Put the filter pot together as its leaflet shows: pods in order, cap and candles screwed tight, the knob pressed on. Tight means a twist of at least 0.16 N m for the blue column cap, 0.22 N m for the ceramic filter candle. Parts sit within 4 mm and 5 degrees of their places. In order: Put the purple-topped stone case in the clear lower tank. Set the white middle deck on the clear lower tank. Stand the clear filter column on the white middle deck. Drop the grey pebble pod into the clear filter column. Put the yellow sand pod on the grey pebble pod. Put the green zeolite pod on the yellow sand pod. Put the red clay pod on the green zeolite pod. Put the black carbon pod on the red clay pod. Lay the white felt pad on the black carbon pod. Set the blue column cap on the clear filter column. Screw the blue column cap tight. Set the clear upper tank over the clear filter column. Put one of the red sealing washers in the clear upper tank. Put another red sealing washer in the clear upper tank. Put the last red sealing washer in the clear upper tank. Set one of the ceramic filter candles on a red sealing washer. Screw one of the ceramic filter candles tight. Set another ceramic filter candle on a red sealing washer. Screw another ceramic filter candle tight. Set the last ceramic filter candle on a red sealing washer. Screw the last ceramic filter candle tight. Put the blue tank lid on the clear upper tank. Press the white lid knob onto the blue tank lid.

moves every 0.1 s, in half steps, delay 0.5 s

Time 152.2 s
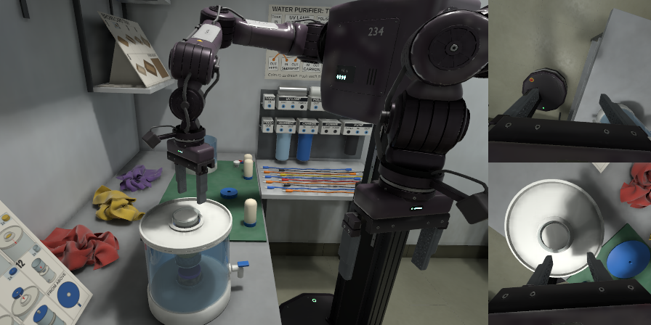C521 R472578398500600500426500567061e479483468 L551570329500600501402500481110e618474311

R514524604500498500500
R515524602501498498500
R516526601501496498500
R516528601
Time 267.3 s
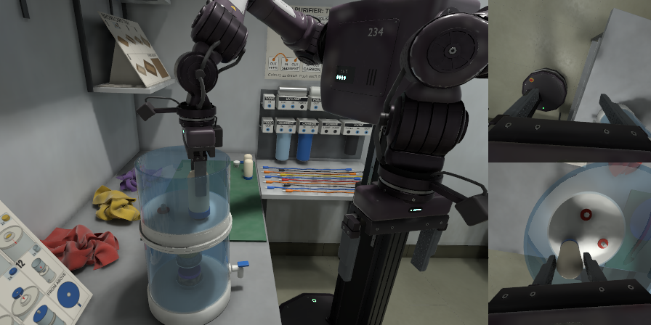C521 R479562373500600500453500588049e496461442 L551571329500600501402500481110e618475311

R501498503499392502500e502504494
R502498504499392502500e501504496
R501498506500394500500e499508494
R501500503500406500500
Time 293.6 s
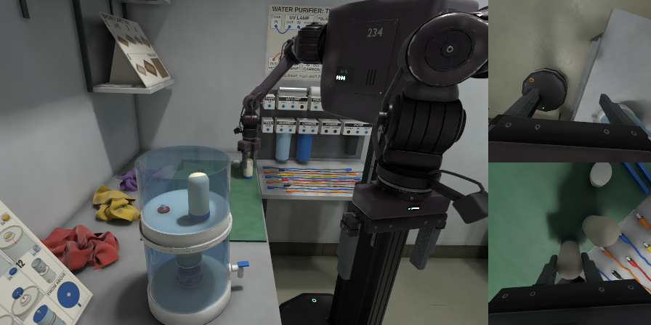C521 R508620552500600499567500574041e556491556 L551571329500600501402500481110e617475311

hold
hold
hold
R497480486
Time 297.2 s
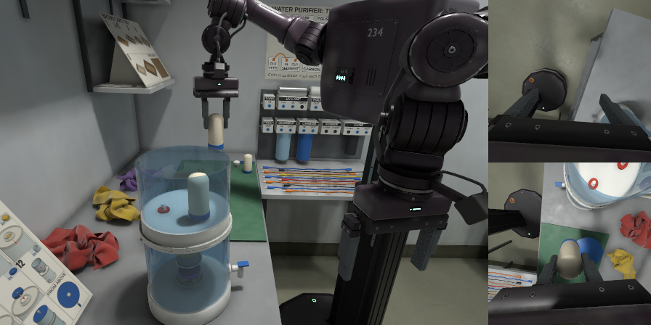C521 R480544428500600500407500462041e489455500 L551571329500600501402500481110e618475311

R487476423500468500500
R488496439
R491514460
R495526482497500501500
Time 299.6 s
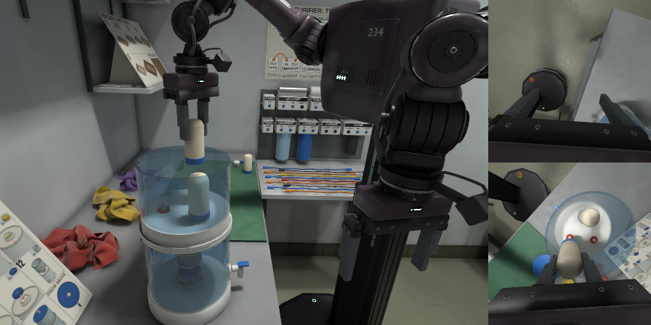C521 R473547393500600500440500420041e490452464 L551571329500600501402500481110e618475311

hold
R502498504
hold
hold
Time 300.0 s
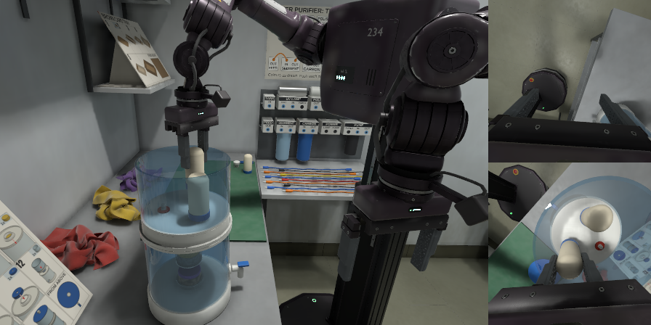C521 R473560393500600500440500420041e487459462 L551571329500600501402500481110e618475311

R501502503
R501506503
R502508504
R502508504
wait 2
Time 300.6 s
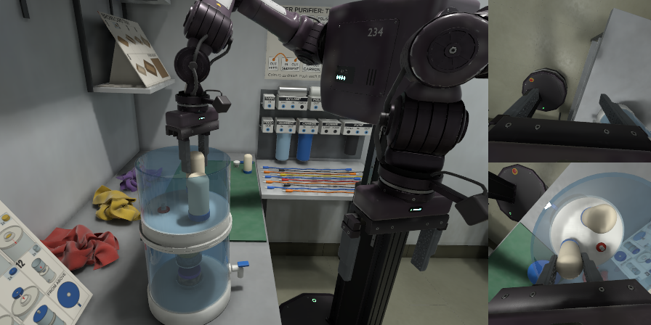C521 R473560393500600500440500420041e487459462 L551571329500600501402500481110e618475311

hold
R499502504499532502500
R501502503499566502500
R501504503499590502500
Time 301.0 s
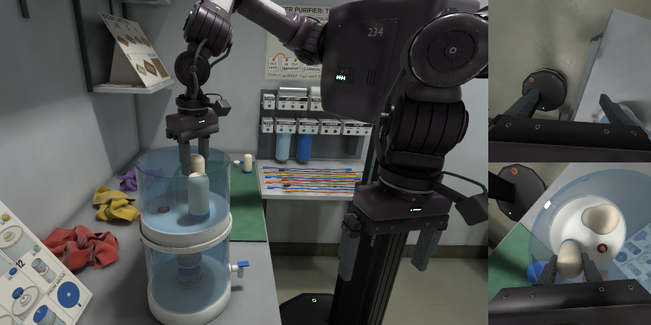C521 R473562393500600500440500420041e487460461 L551571329500600501402500481110e618475311

R501504503499604502500
R501504503499608502500e489526505
R501504503499610502500
R501504503499610502500
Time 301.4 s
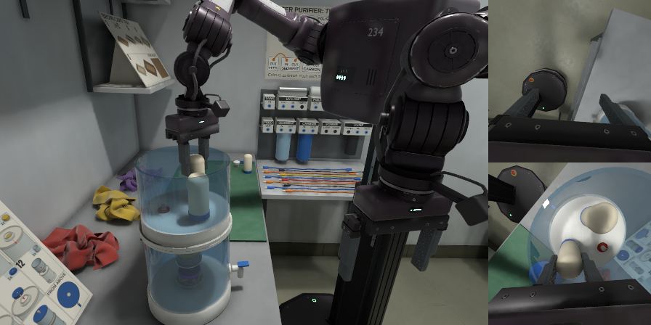C521 R473562393500600500428500431041e486462462 L551571329500600501402500481110e618475311

R501504503499610502500e493522500
R499504504499610502500e498508496
R499504504499612502500e498506499
R499504504500612500500e501504496
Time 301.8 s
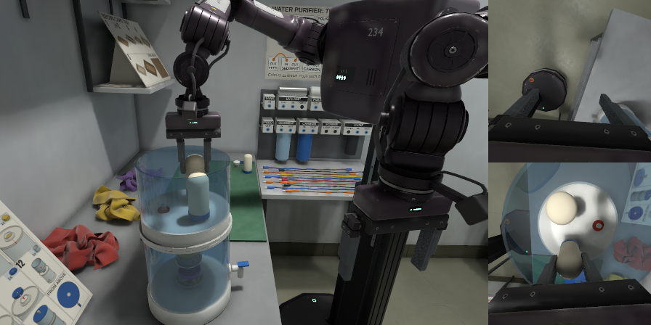C521 R474562393500600500400500501041e484467463 L551571329500600501402500481110e618475311

R499504504500610500500e502500494
R499504504500610500500e500504493
R499504504500610500500e500504493
R499504504500610500500e500506493
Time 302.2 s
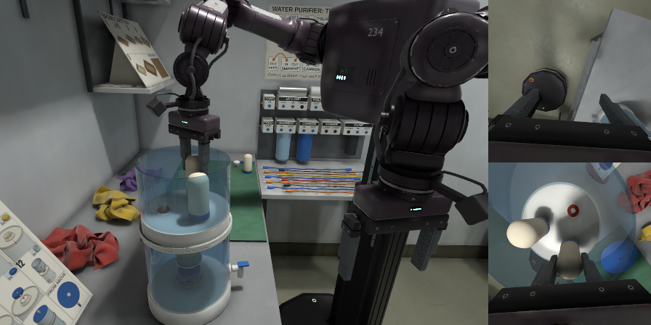C521 R474562393500600500434500575041e483470464 L551571329500600501402500481110e618475311

R499504504500610500500e501504496
R499504504500610500500e499506497
R499504504500610500500e501504496
R501504506500610500500e499508494
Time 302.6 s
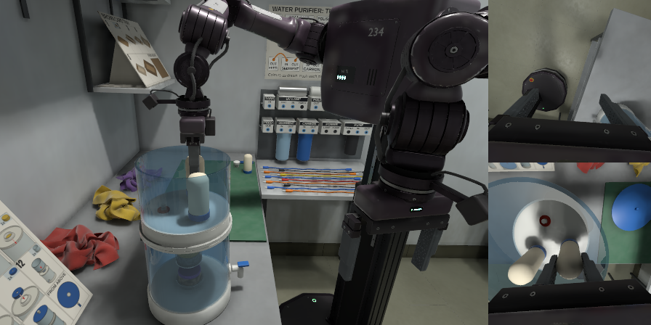C521 R474562393500600500511500599041e483470464 L551571329500600501402500481110e618475311

R501504506500610500500e499504497
R501502506498612499500e501502496
R502502504498608499500e502498494
R502500504498596499500
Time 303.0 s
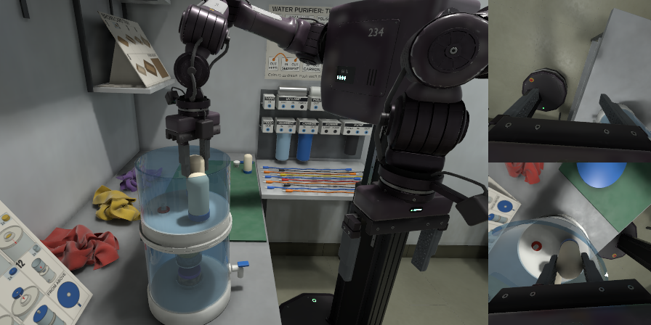C521 R474562393500600500581500559041e483470464 L551571329500600501402500481110e618475311

R502500504498580499514e498510496
R502500504498546499508
hold
hold
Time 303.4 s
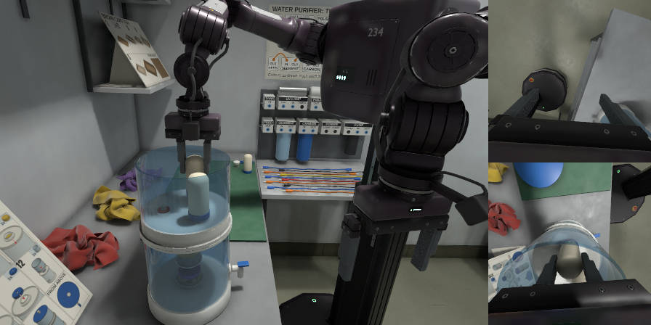C521 R473563393500600500598500480041e483469464 L551571329500600501402500481110e618475311

R501498503499496502500
R501498503500468500500
R501498503500436500500
R501498503500412500500
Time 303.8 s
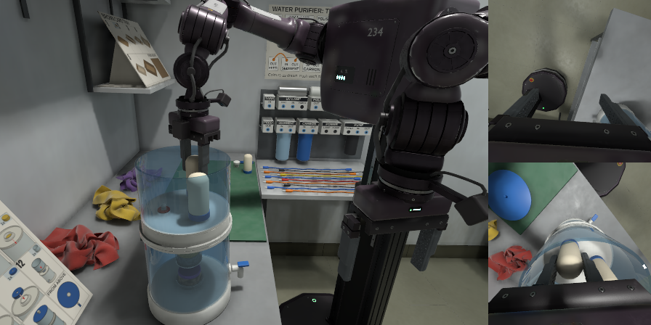C521 R474563393500600500578500437047e482471464 L551571329500600501402500481110e618475311

R502498504500398500500e511476491
R501498503500392500500
R502498504500392500500
R502498504500392500500e513474487
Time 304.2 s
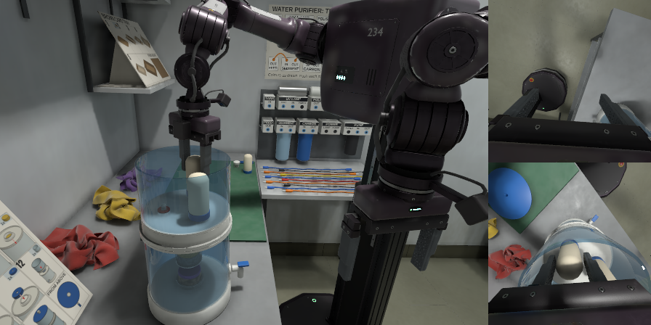C521 R473563393500600500587500451049e483469464 L551571329500600501402500481110e618475311

R501498503499390502500
R501498503499390502500
R502500504500392500500e506492492
R501500503500392500500e499506494
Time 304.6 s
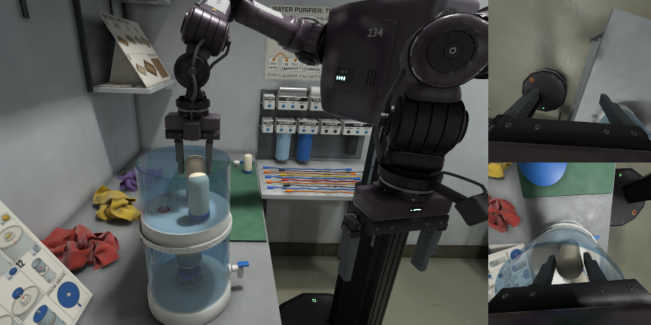C521 R474563393500600500596500527049e485464462 L551571329500600501402500481110e618475311

R501500503500392500500e498510496
R501498503500392500500e501502496
R501498503500390500500e501502496
R502498504500390500500e502500494
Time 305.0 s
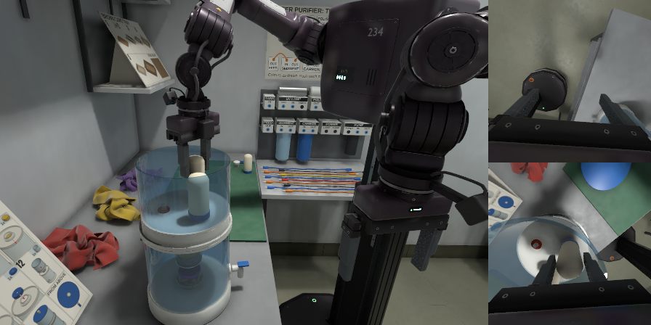C521 R474562393499600500545500589049e488459461 L551571329500600501402500481110e618475311

R502500504500392500500e501502496
R501498503499392502500e498506496
R501500503500392500500e501504496
R502500504500392500500e502502494
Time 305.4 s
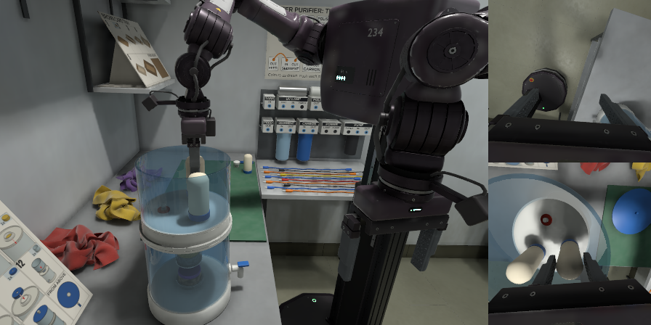C521 R473562393500600500464500593049e487460461 L551571329500600501402500481110e618475311

R501498503500390500500e501502496
R501498503500390500500e501502496
R502500504500394500500e498504499
R502498504500406500500
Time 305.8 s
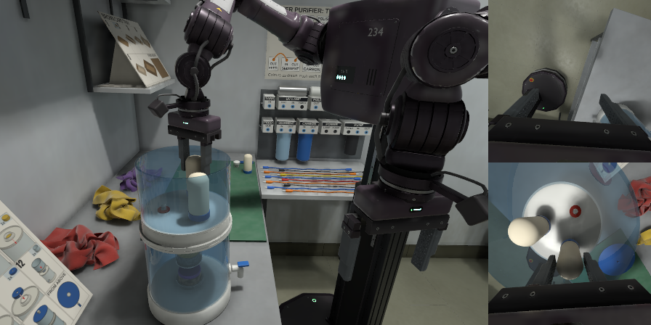C521 R474563393500600500407500536049e487460461 L551571329500600501402500481110e618475311

R501498503500424500460e498504499
R501498503500456500460
R499500504500484500460
R501500503500498500460
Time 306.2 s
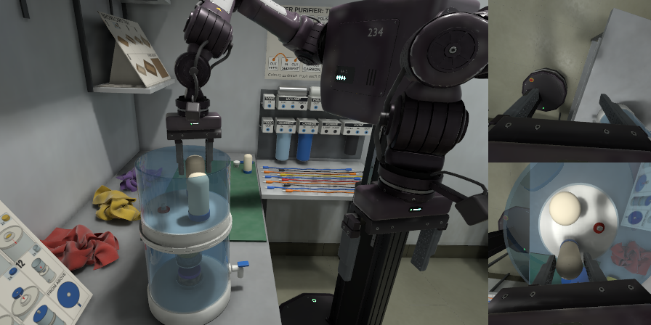C521 R474563393500600500411500455049e487460461 L551571329500600501402500481110e618475311

R501500503500500500490
R502500504499500502490
R501500503500500500490
R501500503
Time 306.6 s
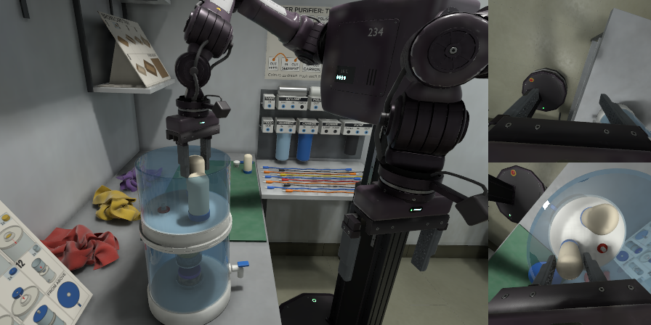C521 R474563393500600500440500420042e487460461 L551571329500600501402500481110e618475311

hold
hold
hold
hold
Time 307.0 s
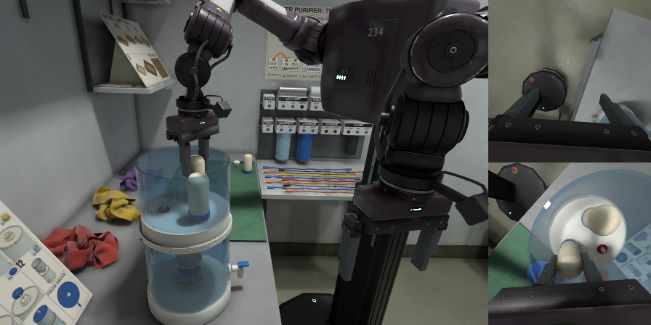C521 R474563393500600500441500419041e487460461 L551571329500600501402500481110e618475311

R502500504500534500500
R501502503500568500500
R501504503500590500500
R501504503500602500500
R501504503500608500500
R501504503500610500500
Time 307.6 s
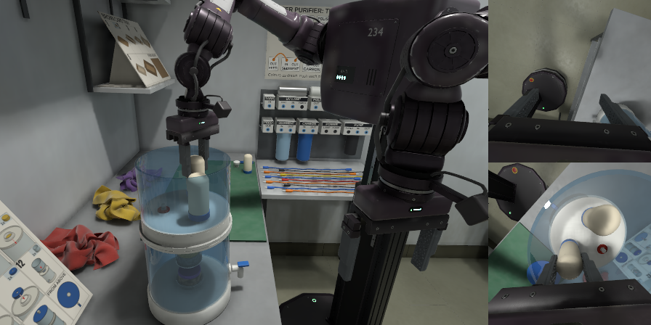C521 R474563393500600500433500426041e487460461 L551571329500600501402500481110e618475311

R501504503500610500500
R501504503500610500500e493524500
R501504503500610500500e498508499
R501504503500610500500e502500494
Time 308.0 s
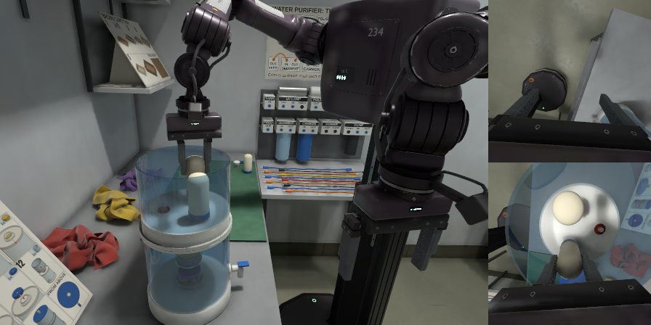C521 R474563393500600500400500491041e484466463 L551571329500600501402500481110e618475311

R501504503500610500500e501502496
R501504503500610500500e499504497
R501504503500610500500e499506497
R501504503500610500500e499504497
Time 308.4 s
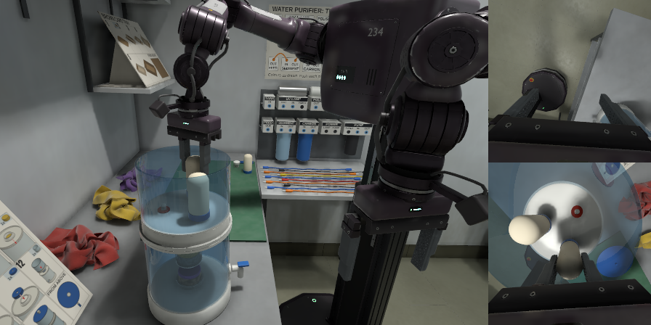C521 R474563393500600500426500567041e483470464 L551571329500600501402500481110e618475311

R501504503500610500500e499506497
R501504503500610500500e499504497
R501504503500610500500e499506497
R501504503500610500500e499504497
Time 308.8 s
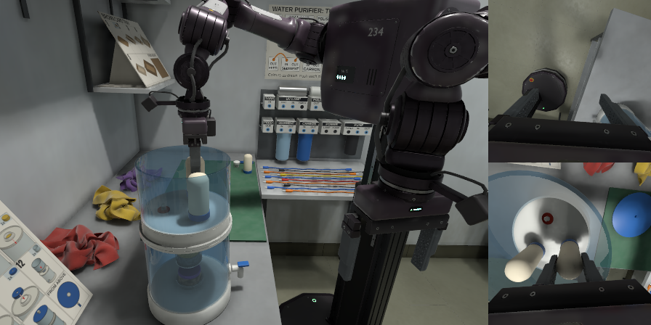C521 R474563393500600500500500600041e483470464 L551571329500600501402500481110e618475311

R501504503500610500500e499504497
R501504503500610500500e502498497 L501498503
R501504503499610502500e501504496
R501502503499608502500e501502496
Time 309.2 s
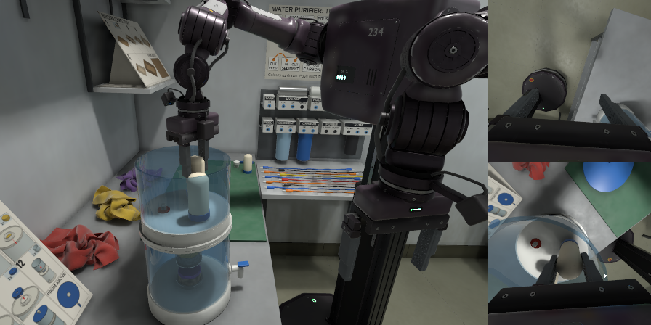C521 R474563393500600500574500567041e483470464 L551571329500600501402500481110e618475311

R501500503500596500500e499502497
R501500503499578502514
R501500503499546502508
hold
